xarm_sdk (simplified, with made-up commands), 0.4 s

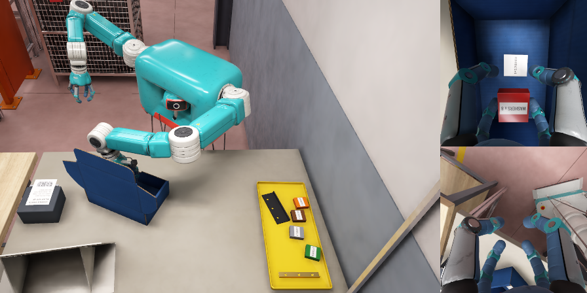R 296 -355 166, 13 0 -99, -49 87 -7, 39, tips 0 -26 123, 27 0 123, 0 26 123, -26 0 123. L 460 92 94, -7 28 -96, 52 83 21, 61, tips 0 36 123, 36 0 123, 0 -38 123, -38 0 123. Base. Camera 912 789 1061, -60 -40 -70, -60 79 7
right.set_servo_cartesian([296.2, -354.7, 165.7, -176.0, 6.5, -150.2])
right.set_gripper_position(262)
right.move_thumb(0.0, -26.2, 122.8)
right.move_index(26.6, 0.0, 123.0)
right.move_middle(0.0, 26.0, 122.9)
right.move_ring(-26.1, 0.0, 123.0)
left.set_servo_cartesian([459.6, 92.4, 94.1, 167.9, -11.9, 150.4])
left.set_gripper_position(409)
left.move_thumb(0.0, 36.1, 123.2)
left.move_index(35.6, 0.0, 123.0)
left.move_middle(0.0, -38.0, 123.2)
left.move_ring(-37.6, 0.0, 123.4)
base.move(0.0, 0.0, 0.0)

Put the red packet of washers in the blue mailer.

right.set_servo_cartesian([296.0, -354.4, 165.8, -176.0, 6.5, -150.2])
right.set_gripper_position(263)
right.move_thumb(0.0, -26.3, 122.8)
right.move_index(25.9, 0.0, 122.9)
right.move_middle(0.0, 26.2, 122.9)
right.move_ring(-26.1, 0.0, 122.9)
left.set_servo_cartesian([463.7, 93.5, 35.6, 168.0, -11.6, 150.5])
left.set_gripper_position(311)
left.move_thumb(0.0, 35.7, 122.5)
left.move_index(35.4, 0.0, 123.0)
left.move_middle(0.0, -15.8, 117.2)
left.move_ring(-16.7, 0.0, 117.4)
base.move(-0.3, 0.0, 0.0)
